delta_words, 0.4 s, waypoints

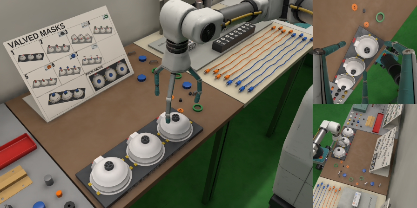R 57 597 667, 0 100 0, 70 0 -71, 138, tips 0 -75 199, 65 38 200, -66 38 200. Base. Camera 719, 0 67 74, 100 0 0

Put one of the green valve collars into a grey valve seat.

R right 35 down 14 away 38 cw 9 close 29t500516500i487492500m513492500 B500500500
